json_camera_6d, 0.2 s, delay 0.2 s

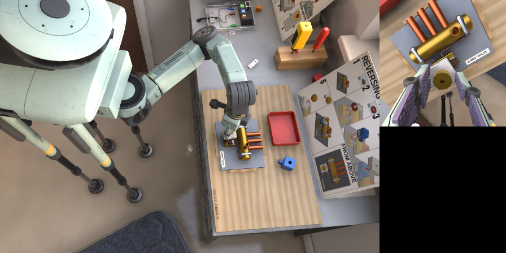R 141 9 1032, 1 39 92, -48 81 -34, 42. Base. Camera 1053, 0 -40 -92
{"arm": {"position": [0.141, 0.009, 1.032], "rotation": [0.877, 0.437, -0.200, -0.480, 0.808, -0.341], "gripper": 0.042}, "base": [0.000, 0.000, 0.000]}

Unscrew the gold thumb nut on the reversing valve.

{"arm": {"position": [0.141, 0.009, 1.032], "rotation": [0.878, 0.436, -0.200, -0.479, 0.809, -0.341], "gripper": 0.002}, "base": [0.000, 0.000, 0.000]}
